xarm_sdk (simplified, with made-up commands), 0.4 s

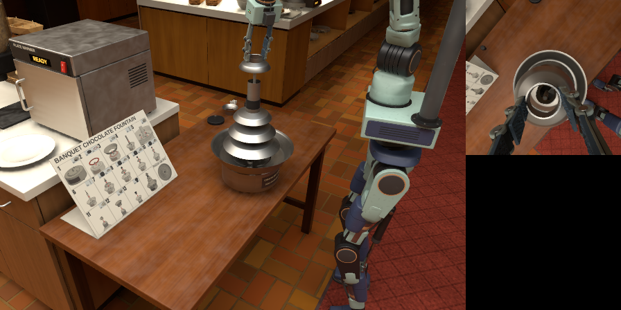R 482 105 517, 17 -18 -97, -73 -68 0, 50. Base. Camera 151 1313 923, 27 -80 -54, -95 -33 1
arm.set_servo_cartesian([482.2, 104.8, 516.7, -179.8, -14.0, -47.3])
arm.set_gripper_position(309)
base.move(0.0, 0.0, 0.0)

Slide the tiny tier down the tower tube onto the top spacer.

arm.set_servo_cartesian([482.3, 106.1, 485.5, -179.9, -14.4, -47.3])
arm.set_gripper_position(233)
